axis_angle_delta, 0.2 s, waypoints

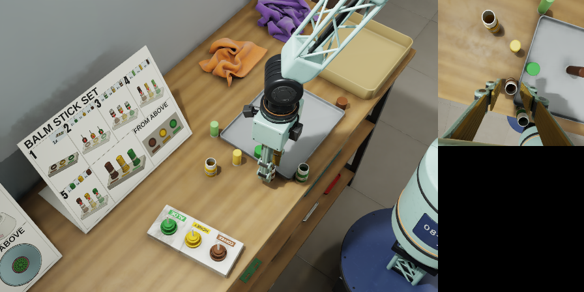R 341 -458 53, 0 0 -100, -99 -14 0, 50. Camera 1027 -110 1194, -47 -35 -81, -61 79 1

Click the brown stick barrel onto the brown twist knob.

position: 0.0 0.0 -0.6; rotation: -0.96 -0.28 0.08 0.1
